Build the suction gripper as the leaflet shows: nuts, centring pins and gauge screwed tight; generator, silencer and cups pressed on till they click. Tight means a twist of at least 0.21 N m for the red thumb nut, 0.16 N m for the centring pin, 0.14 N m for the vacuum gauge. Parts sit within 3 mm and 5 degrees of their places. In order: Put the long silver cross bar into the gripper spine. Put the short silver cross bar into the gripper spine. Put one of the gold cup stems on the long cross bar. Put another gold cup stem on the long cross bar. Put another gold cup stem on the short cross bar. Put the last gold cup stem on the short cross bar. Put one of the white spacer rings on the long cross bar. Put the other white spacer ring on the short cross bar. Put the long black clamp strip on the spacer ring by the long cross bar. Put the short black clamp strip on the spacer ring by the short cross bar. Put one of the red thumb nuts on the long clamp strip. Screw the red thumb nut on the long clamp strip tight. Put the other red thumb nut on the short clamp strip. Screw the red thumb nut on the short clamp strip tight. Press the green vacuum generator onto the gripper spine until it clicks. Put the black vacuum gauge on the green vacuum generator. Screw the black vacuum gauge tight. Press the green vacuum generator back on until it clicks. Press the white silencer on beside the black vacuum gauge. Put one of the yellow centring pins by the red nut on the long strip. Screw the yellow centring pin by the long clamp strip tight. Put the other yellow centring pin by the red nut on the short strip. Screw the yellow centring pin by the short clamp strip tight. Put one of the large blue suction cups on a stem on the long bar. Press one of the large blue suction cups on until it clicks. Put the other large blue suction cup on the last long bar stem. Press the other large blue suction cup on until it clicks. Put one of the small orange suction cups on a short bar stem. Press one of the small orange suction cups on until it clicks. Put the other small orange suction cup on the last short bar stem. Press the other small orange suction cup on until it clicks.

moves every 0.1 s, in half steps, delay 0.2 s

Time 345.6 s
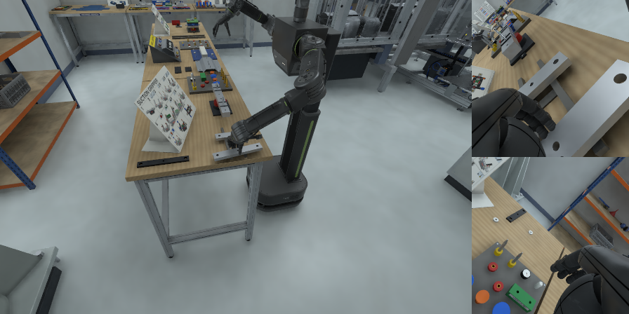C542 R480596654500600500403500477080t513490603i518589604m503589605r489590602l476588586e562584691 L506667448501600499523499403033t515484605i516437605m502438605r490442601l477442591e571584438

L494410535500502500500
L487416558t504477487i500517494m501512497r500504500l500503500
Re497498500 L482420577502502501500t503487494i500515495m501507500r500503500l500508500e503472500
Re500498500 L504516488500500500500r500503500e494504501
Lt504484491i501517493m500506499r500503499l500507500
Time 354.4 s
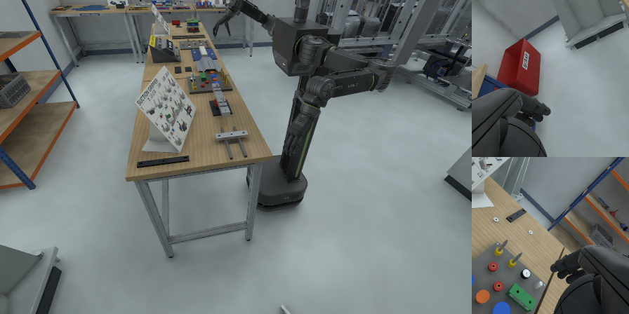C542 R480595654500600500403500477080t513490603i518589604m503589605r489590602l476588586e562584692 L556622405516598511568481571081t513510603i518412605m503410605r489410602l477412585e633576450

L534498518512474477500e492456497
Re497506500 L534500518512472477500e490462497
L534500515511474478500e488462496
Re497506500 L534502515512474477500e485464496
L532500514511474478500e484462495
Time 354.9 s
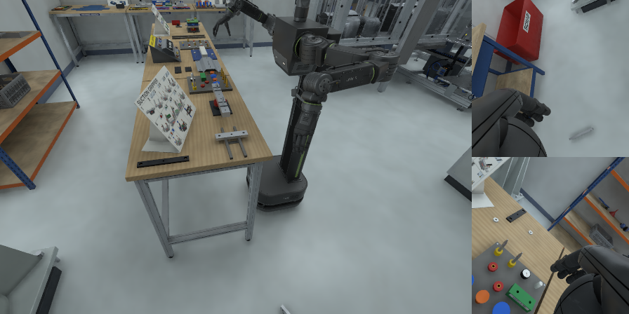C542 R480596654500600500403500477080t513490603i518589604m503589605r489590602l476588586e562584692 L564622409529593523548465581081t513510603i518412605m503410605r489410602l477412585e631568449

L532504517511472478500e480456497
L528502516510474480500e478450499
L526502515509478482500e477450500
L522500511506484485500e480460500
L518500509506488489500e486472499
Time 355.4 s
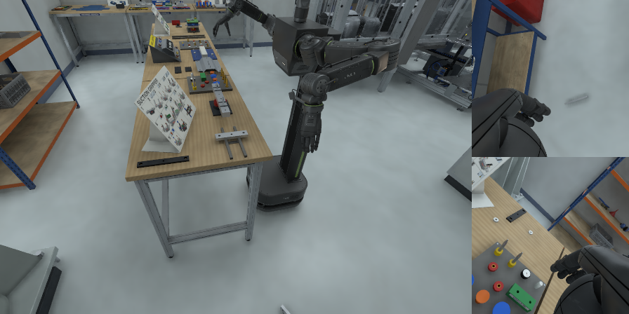C542 R480596654500600500403500477080t513490603i518589604m503589605r489590602l476588586e562584692 L570623413537585537525453584081t513510603i518412604m503410605r489410602l477412585e627558449

Le491484498
L506500502502496497500
hold
hold
hold
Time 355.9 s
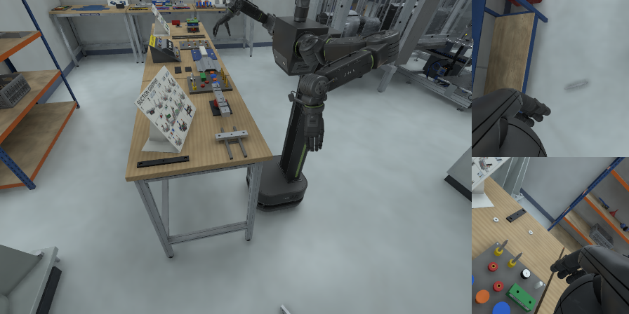C542 R480595654500600500403500477080t513490603i518589604m503589605r489590602l476588586e562583692 L573623414539582541518449584081t513510603i518412605m503410605r489410602l477412585e625554449

L490500507498504503500e496492502
L476504515495506506500e489484502
L456508525494510511500e480474500
L439510532492514514500e471472496
L422512541490518517500e469478492
L412516547490520520500e471498486
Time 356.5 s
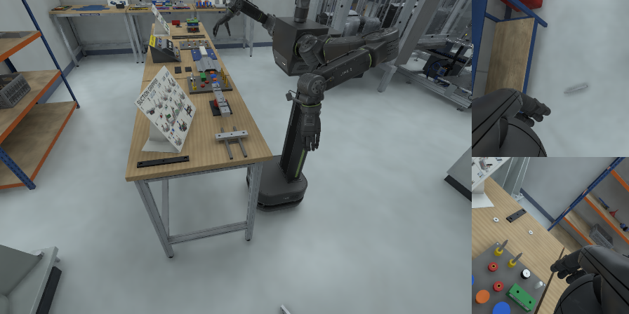C542 R480595654500600500403500477080t513490603i518589604m503589605r489590602l476588586e562584692 L568624416537585538523452585081t513510603i518412605m503410605r489410602l477412585e622551449

L406518549489522522500
L403520550488524523500
L401522548488524523500
L401524548488524523500
L401524548488522523500
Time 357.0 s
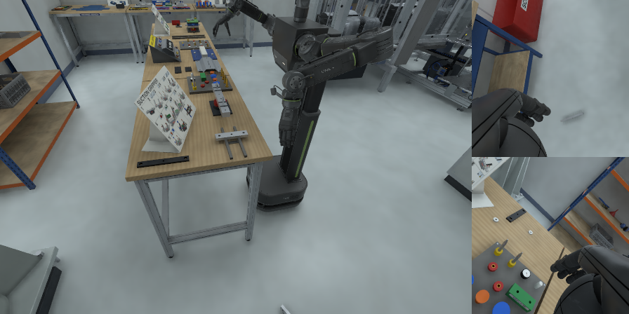C542 R480596654500600500403500477080t513490603i518589604m503589605r489590602l476588586e562584692 L548628425530592525542464583081t513510603i518412604m503410605r489410602l477412585e615554444

L401522548488522523500
L403520550489522524500
L406520549489522524500
L406520549488522523500
L406518549488522523500
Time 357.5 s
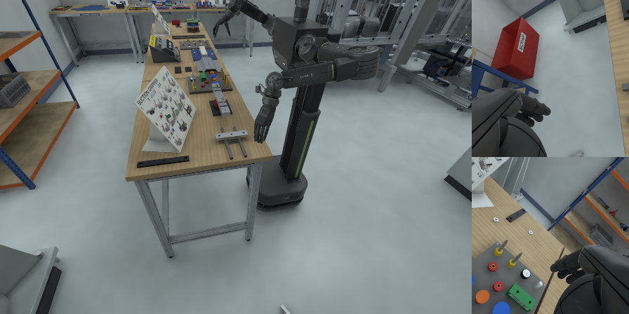C542 R480596654500600500403500477080t513490603i518589604m503589605r489590602l476588586e562584692 L526633435518598512561480577081t513510603i518412604m503410605r489410602l477412585e605568438

L412518547487522520500
L423516542488520519500
L442512534492516514500
L458508523494510511500
L478504513497506508500
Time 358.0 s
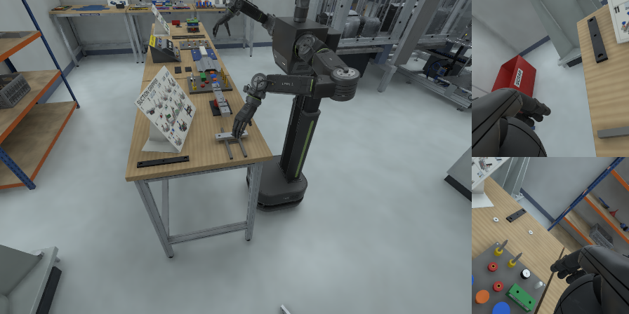C542 R480596654500600500403500477080t513490603i518589604m503589605r489590602l476588586e562584692 L507637445504600502574496567081t513510603i518412604m503410605r489410602l477412585e594585436

hold
hold
hold
hold
hold
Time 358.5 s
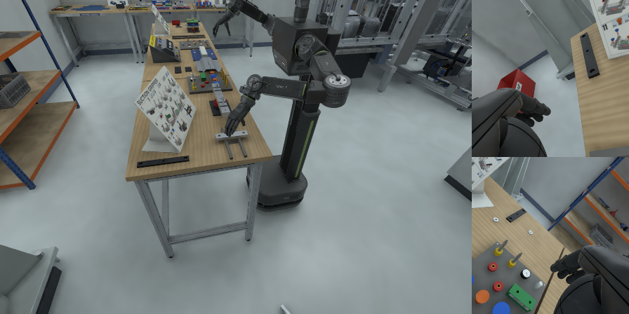C542 R480596654500600500403500477080t513490603i518589604m503589605r489590602l476588586e562584692 L502638447500600500577500564081t513510603i518412604m503410605r489410602l477412585e592588436

hold
L503498500
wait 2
B499501500
B498506500
B495513500
B492520500
B489526500
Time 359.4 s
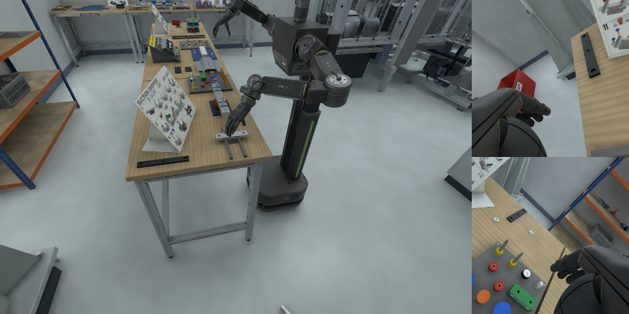C542 R481596653500600499403500477080t513490603i518589604m503589605r489590602l476588586e564584689 L503637446500600499577500564081t513510603i518412604m503410605r489410602l477412585e594587434

B486532500
B483538500
B481544500
B479549500
B477554500
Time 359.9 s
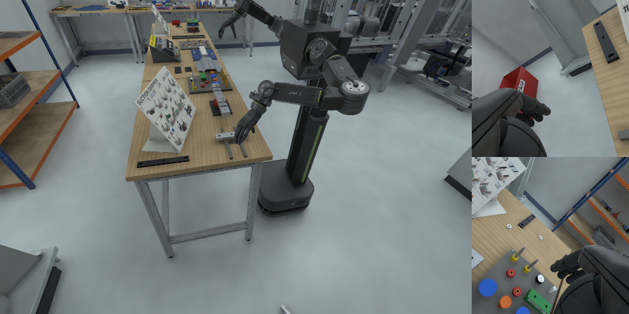C542 R493596637500600500403500477080t513490603i518589604m503589605r489590602l476588586e575584674 L515637430500600500577500564081t513510603i518412604m503410605r489410602l477412585e605587419

B476558500
B474562500
B473564500
B472566500
B471568500
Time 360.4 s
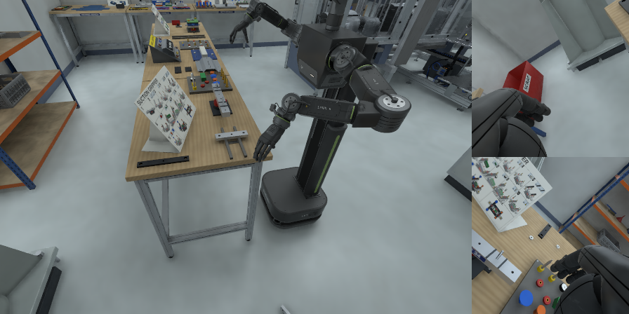C542 R512596610500600500403500477080t513490603i518589604m503589605r489590602l476588586e595584647 L535638403500600500577500564081t513510603i518412604m503410605r489410602l477412585e625587392

B470570500
B470570500
B471569501
B471567501
B472566500
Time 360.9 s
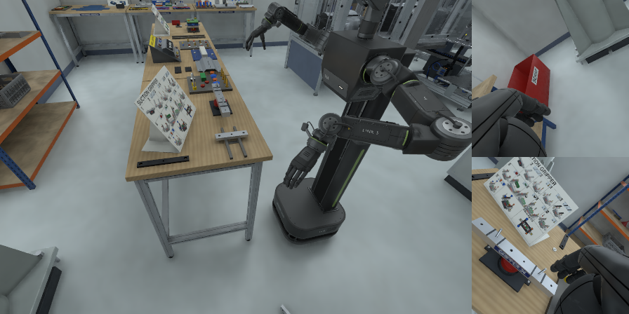C542 R536595578500600500403500477080t513490603i518589604m503589605r489590602l476588586e618584616 L559638371500600500577500564081t513510603i518412604m503410605r489410602l477412585e648587360

B473564500
B474561500
B476556500
B478552500
B480548500
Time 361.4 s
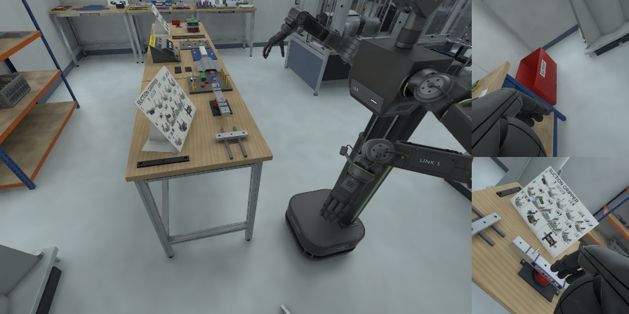C542 R557595549500600500403500477080t513490603i518589604m503589605r489590602l476588586e639584587 L580638342500600500577500564081t513510603i518412604m503410605r489410602l477412585e669587332

B482543500
B485536500
B487530500
B490524500
B492518500
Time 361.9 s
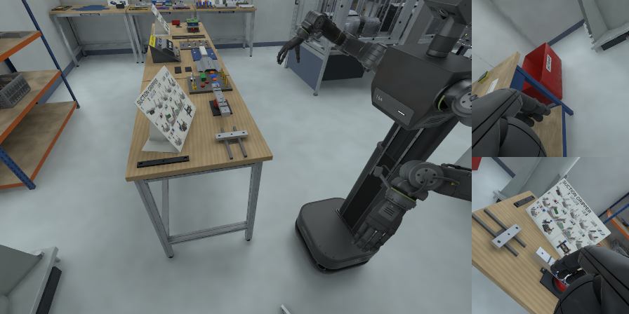C542 R571595530500600500403500477080t513490603i518589604m503589605r489590602l476588586e653584569 L593638324500600500577500564081t513510603i518412604m503410605r489410602l477412585e683587314

B495511500
hold
hold
hold
hold
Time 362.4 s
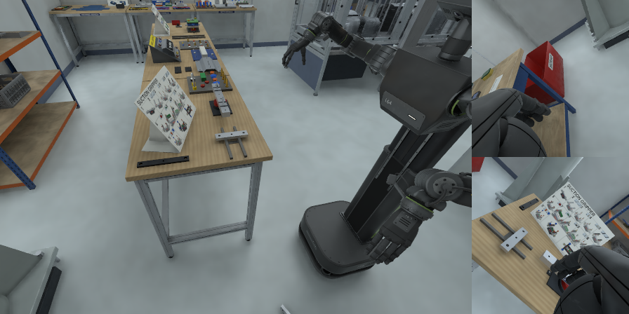C542 R574595526500600500403500477080t513490603i518589604m503589605r489590602l476588586e656584564 L597638319500600500577500564081t513510603i518412604m503410605r489410602l477412585e686587309

hold
hold
hold
R502504501 L502504501
R502510501e498510499 L502510501e500512500
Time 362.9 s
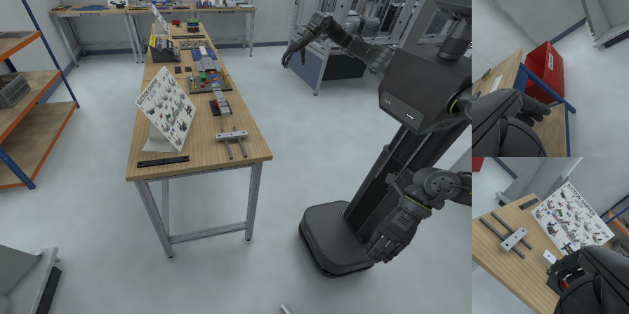C542 R574595526500600500403500477080t513490603i518589604m503589605r489590602l476588586e656584564 L597638320500600500577500564081t513510603i518412604m503410605r489410602l477412585e686587309

R502518501e498518499 L502518501e500520500
R503524500e497528500 L503524500e500528500
R503532500e497534500 L503532500e500534500
R503540500e497542500 L503540500e500544500
R503548500e498550499 L502548501e500550500
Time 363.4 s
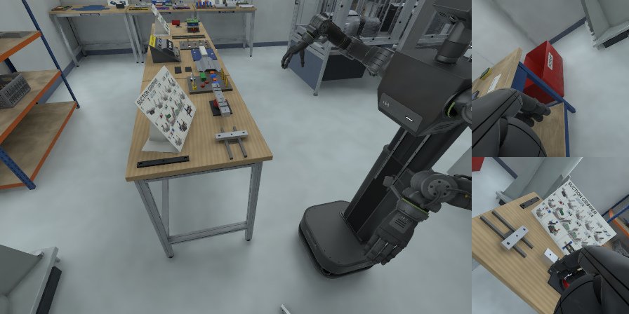C542 R574600527500600500403500477080t513490603i518589604m503589605r489590602l476588586e656588564 L597642320500600500577500564081t513510603i518412604m503410605r489410602l477412585e686592309

R502556501e503552500 L502556501e499552502
R502554501e504546501 L502554501e497548500
R503554500e504548501 L503556500e500550500
R503554500e502552501 L501554498e500552500
R503552500e500552500 L501552498e500554500
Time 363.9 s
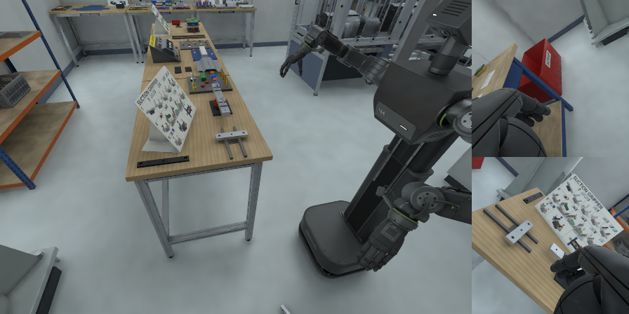C542 R574611527500600500403500477080t513490603i518589604m503589605r489590602l476588586e657598564 L597654320500600500577500564081t513510603i518412604m503410605r489410602l477412585e686602309

R502550501e500552500 L501548498e500552500
R503550500e500550500 L503548500e500552500
R503550500e498552499 L503550500e500552500
R503548500e500550500 L502550501e500550500
R502542501e497546500 L502544501e500546500
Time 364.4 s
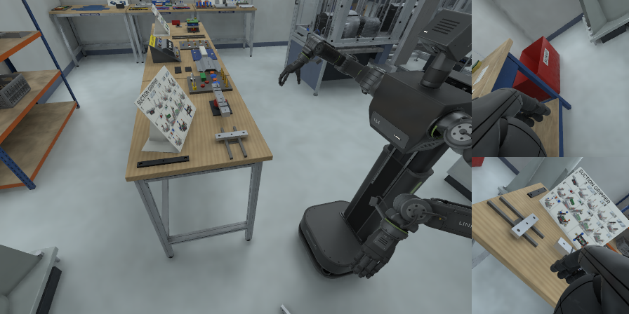C542 R574623527500600500403500477080t513490603i518589604m503589605r489590602l476588586e657610564 L597665320500600500577500564081t513510603i518412604m503410605r489410602l477412585e686614309

R502546501e500546500 L502546501e500548500
R503544500e500546500 L503544500e500546500
R503546500e500546500 L503546500e500546500
R503546500e500546500 L503546500e500546500
R503548500e500546500 L503546500e500548500
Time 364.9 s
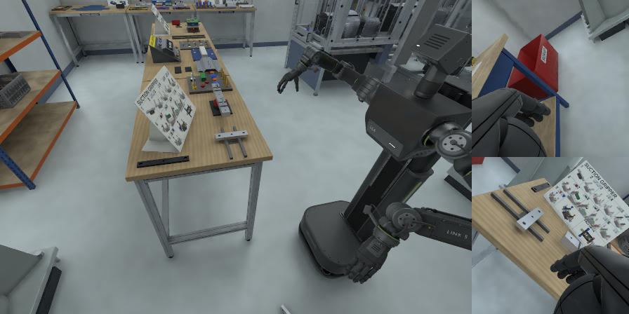C542 R574633527500600500403500477080t513490603i518589604m503589605r489590602l476588586e657620564 L597675320500600500577500564081t513510603i518412604m503410605r489410602l477412585e686624309

R502548501e500548500 L502548501e500550500
R502544501e497548500 L502544501e500548500
R502548501e500550500 L502550501e498550499
R503550500e497552500 L501550498e500552500
R503554500e500554500 L501554498e500556500
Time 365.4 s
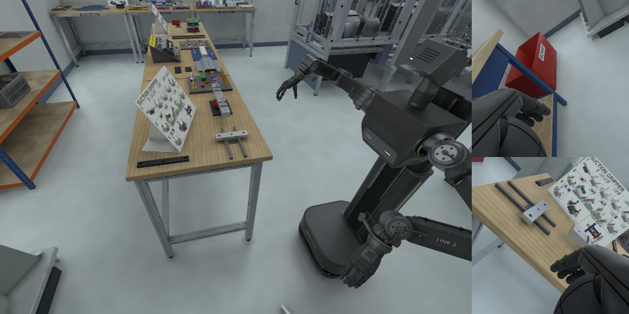C542 R574643527500600500403500477080t513490603i518589604m503589605r489590602l476588586e657630564 L597685320500600500577500564081t513510603i518412604m503410605r489410602l477412585e686634309

R503552500e497554500 L501552498e500554500
R501554498e498554499 L502554501e500556500
R502552501e500552500 L502550501e500552500
R502550501e500550500 L502550501e500552500
R502550501e500550500 L502552501e500552500
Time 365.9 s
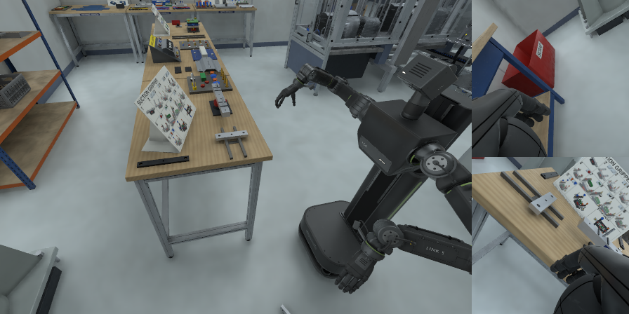C542 R574655527500600500403500477080t513490603i518589604m503589605r489590602l476588586e657642564 L597697320500600500577500564081t513510603i518412604m503410605r489410602l477412585e686646309

R503546500e497550500 L503546500e500550500
R501550498e498552499 L503552500e500552500
R503546500e498548499 L501546498e500548500
R502546501e500544500 L500546500e498546499
R502546501e500546500 L502544501e498548499
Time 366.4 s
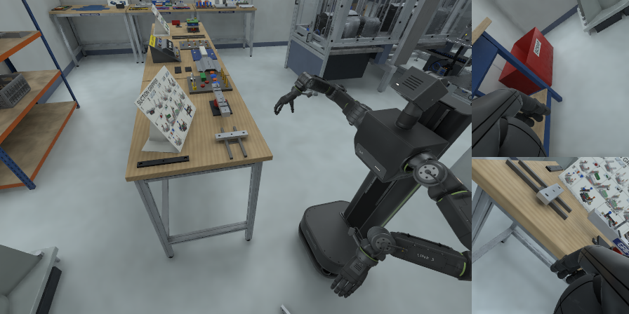C542 R574666527500600500403500477080t513490603i518589604m503589605r489590602l476588586e657653564 L597708320500600500577500564081t513510603i518412604m503410605r489410602l477412585e686657309

R503552500e500552500 L502550501e500554500
R503550500e498554499 L502550501e500554500
R503548500e498550499 L500550500e500550500
R502546501e500546500 L503546500e500546500
R500546500e500546500 L503546500e500548500
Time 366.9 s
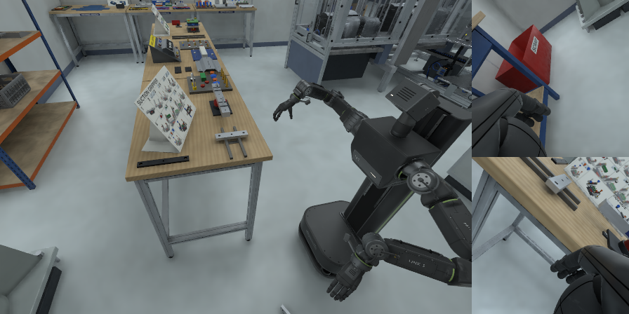C542 R574676527500600500403500477080t513490603i518589604m503589605r489590602l476588586e657663564 L596718320500600500577500564081t513510603i518412604m503410605r489410602l477412585e686667309

R500546500e499546502 L503546500e500548500
R501550498e498552499 L500550500e498552499
R503552500e500554500 L500552500e500554500
R503550500e500552500 L500550500e500552500
R502544501e497548500 L503544500e500548500
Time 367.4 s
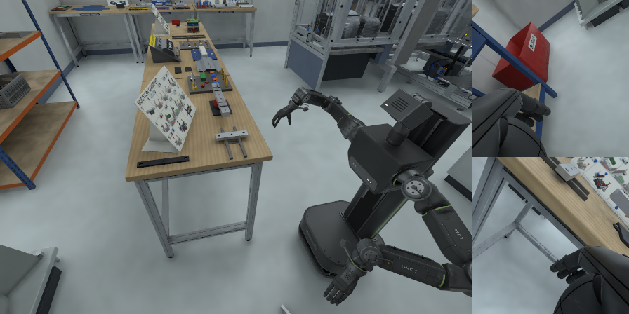C542 R574687527500600500403500477080t513490603i518589604m503589605r489590602l476588586e657674564 L596729320500600500577500564081t513510603i518412604m503410605r489410602l477412585e686678309

R502536501e494546501 L503536500e501546498
R502528501e494538501 L502528501e500536500
R503518500e496526499 L502520501e500526500
R503510500
hold
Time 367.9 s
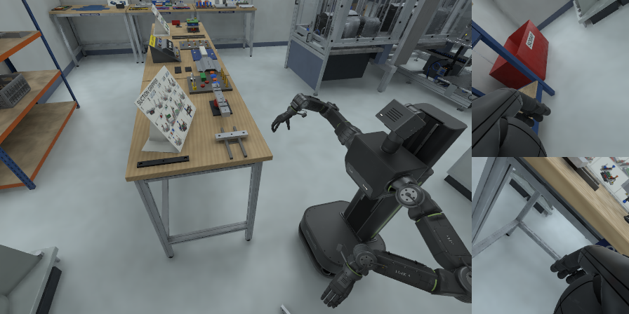C542 R574695527500600500403500477080t513490603i518589604m503589605r489590602l476588586e656683564 L597737320500600500577500564081t513510603i518412604m503410605r489410602l477412585e686687309

hold
hold
L500502500
R500504500 L500504500
R500510500e498510499 L500510500e500512500
R500518500e498520499 L503518500e500520500
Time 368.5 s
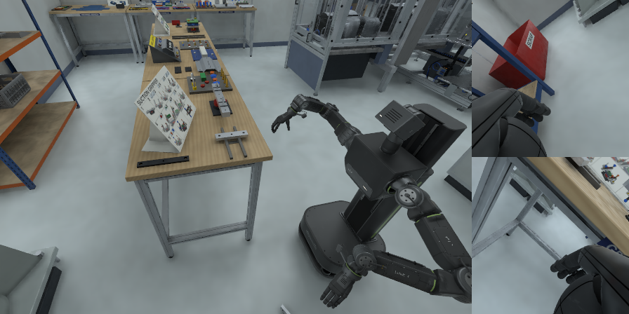C542 R574696527500600500403500477080t513490603i518589604m503589605r489590602l476588586e656684564 L597738320500600500577500564081t513510603i518412604m503410605r489410602l477412585e686687309

R502526501e500530500 L503528500e500530500
R503534500e500538500 L503536500e500538500
R503542500e500542500 L500542500e498542499
R503550500e500550500 L500550500e498550499
R500558500e502554501 L500558500e500556500
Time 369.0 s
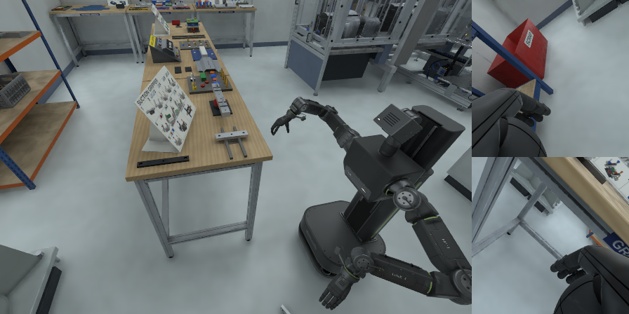C542 R574702527500600500403500477080t513490603i518589604m503589605r489590602l476588586e656690564 L597744320500600500577500564081t513510603i518412604m503410605r489410602l477412585e686694309

R500564500e503558500 L502564501e500560500
R500562500e503558500 L502562501e500558500
R503560500e503556500 L503558500e500556500
R503554500e500554500 L501554498e500554500
R503556500e500554500 L501556498e500556500
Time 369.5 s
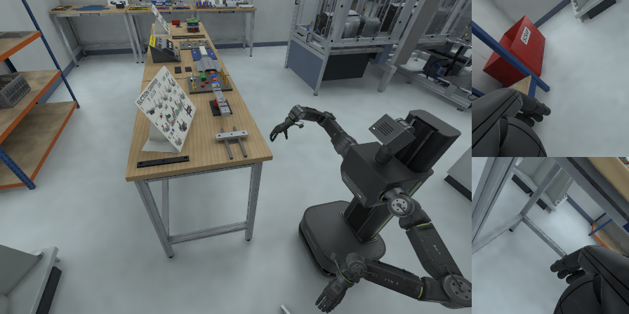C542 R574715527500600500403500477080t513490603i518589604m503589605r489590602l476588586e657702564 L597757320500600500577500564081t513510603i518412604m503410605r489410602l477412585e686706309

R502554501e500556500 L500554500e500556500
R502552501e498554499 L502552501e500554500
R502550501e500552500 L502550501e500552500
R500548500e500550500 L502550501e500552500
R500548500e500548500 L500548500e500550500
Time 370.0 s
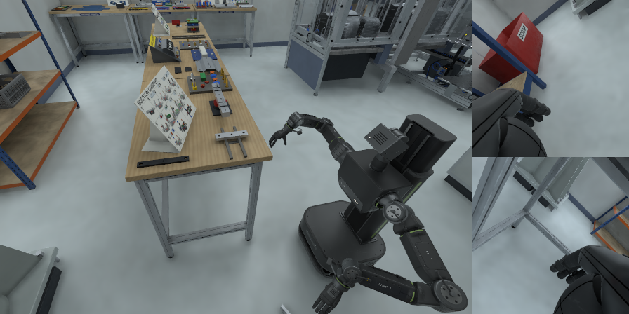C542 R574727527500600500403500477080t513490603i518589604m503589605r489590602l476588586e657714564 L597769320500600500577500564081t513510603i518412604m503410605r489410602l477412585e686718309

R500544500e498546499 L500544500e500546500
R503542500e500542500 L501540498e500542500
R503542500e500544500 L503542500e500544500
R503546500e500546500 L503546500e500546500
R500548500e500548500 L502548501e500548500
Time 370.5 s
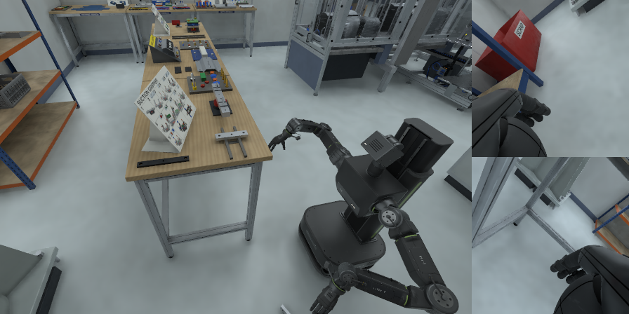C542 R574737527500600500403500477080t513490603i518589604m503589605r489590602l476588586e657724564 L597779320500600500577500564081t513510603i518412604m503410605r489410602l477412585e686727309

R500546500e500546500 L500546500e500546500
R502542501e500544500 L500542500e500544500
R503542500e500544500 L500544500e500544500
R503542500e500542500 L502542501e500544500
R501544498e500544500 L502544501e500546500
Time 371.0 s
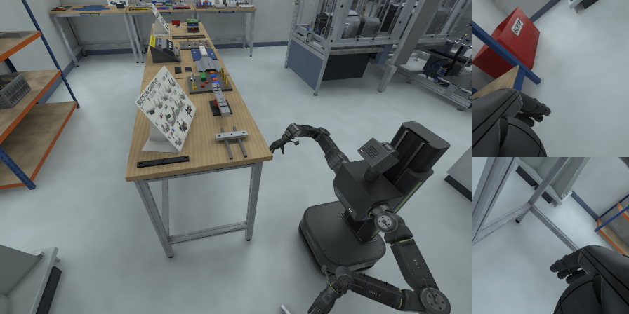C542 R574747527500600500403500477080t513490603i518589604m503589605r489590602l476588586e657734564 L597789320500600500577500564081t513510603i518412604m503410605r489410602l477412585e686737309

R500542500e499544502 L501542498e500544500
R500546500e500548500 L501548498e500548500
R502544501e500546500 L501544498e500546500
R502544501e500546500 L502544501e500546500
R502548501e500548500 L502546501e500548500
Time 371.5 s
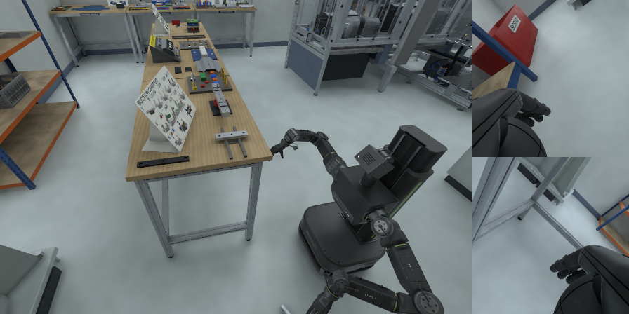C542 R574756527500600500403500477080t513490603i518589604m503589605r489590602l476588586e657743564 L597799320500600500577500564081t513510603i518412604m503410605r489410602l477412585e686747309

R500548500e500550500 L500548500e500550500
R500546500e500548500 L500546500e500548500
R501542498e500544500 L500544500e500546500
R503542500e500542500 L500542500e500542500
R503540500e500542500 L500540500e500542500
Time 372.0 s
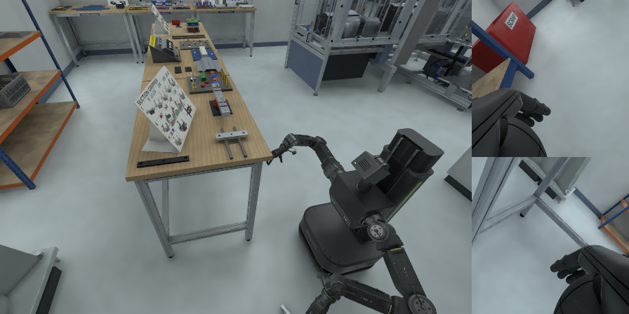C542 R574767527500600500403500477080t513490603i518589604m503589605r489590602l476588586e657753564 L597809320500600500577500564081t513510603i518412604m503410605r489410602l477412585e686757309

R502542501e500542500 L500542500e500542500
R500540500e500542500 L502540501e500542500
R500540500e500540500 L502542501e500540500
R500538500e500538500 L502538501e500538500
R500538500e500538500 L501536498e500538500
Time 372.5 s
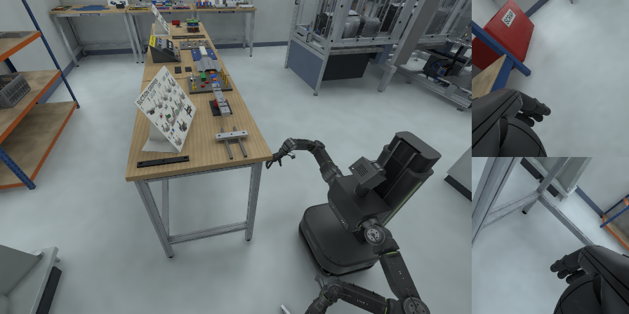C542 R574776527500600500403500477080t513490603i518589604m503589605r489590602l476588586e657762564 L597818320500600500577500564081t513510603i518412604m503410605r489410602l477412585e686766309

R502538501e500540500 L501536498e500540500
R503540500e500542500 L501540498e500542500
R503540500e500544500 L500542500e500544500
R500540500e499542502 L500540500e500542500
R500536500e496542499 L500536500e498544499
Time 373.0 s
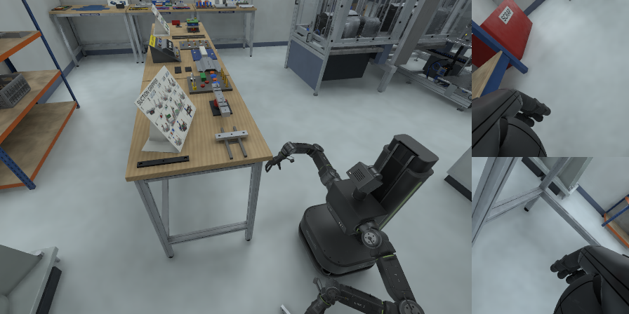C542 R574784527500600500403500477080t513490603i518589604m503589605r489590602l476588586e657771564 L597826320500600500577500564081t513510603i518412604m503410605r489410602l477412585e686775309

R500530500e494540501 L500530500e500540500
R500520500e494530501 L502522501e500530500
R500512500
hold
hold
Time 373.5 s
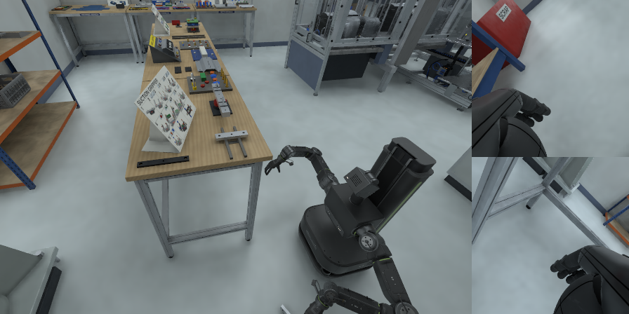C542 R574790527500600500403500477080t513490603i518589604m503589605r489590602l476588586e656779564 L597832320500600500577500564081t513510603i518412604m503410605r489410602l477412585e686782309

hold
L500512500
L500524500
L500540500
L502550501
L503564500
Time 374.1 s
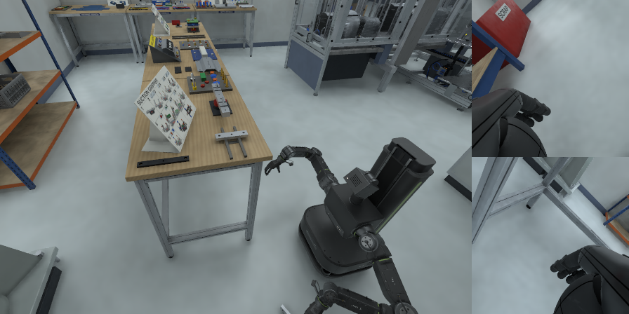C542 R574791527500600500403500477080t513490603i518589604m503589605r489590602l476588586e656779564 L597835320500600500577500564081t513510603i518412604m503410605r489410602l477412585e686783309

L503576500
L503582500
L501582498
L503582500
L503582500
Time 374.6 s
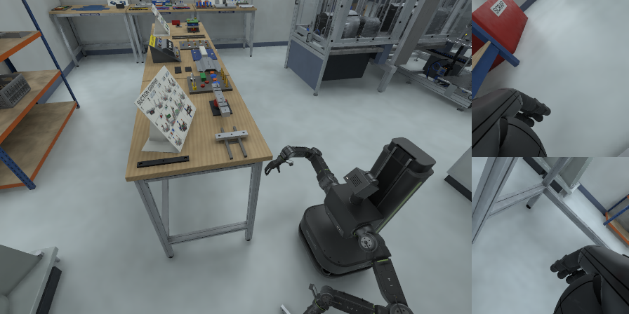C542 R574791527500600500403500477080t513490603i518589604m503589605r489590602l476588586e656779564 L597850320500600500577500564081t513510603i518412604m503410605r489410602l477412585e685790310

L504576501
L503566500
L502552501
L500538500
L500522500
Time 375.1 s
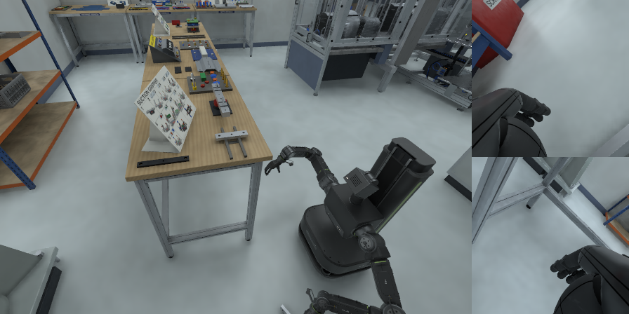C542 R574791527500600500403500477080t513490603i518589604m503589605r489590602l476588586e656779564 L597866319500600500577500564081t513510603i518412604m503410605r489410602l477412585e684798313

hold
hold
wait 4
L498498499
hold
hold
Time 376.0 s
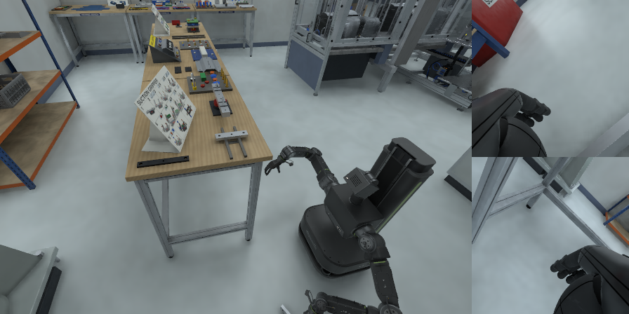C542 R574791527500600500403500477080t513490603i518589604m503589605r489590602l476588586e656779564 L597870320500600500577500564081t513510603i518412604m503410605r489410602l477412585e683799313

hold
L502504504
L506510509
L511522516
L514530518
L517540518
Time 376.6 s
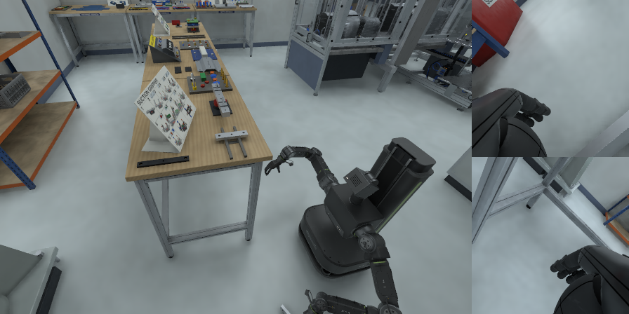C542 R574791527500600500403500477080t513490603i518589604m503589605r489590602l476588586e656779564 L598872321500600500577500564081t513510603i518412604m503410605r489410602l477412585e683800314

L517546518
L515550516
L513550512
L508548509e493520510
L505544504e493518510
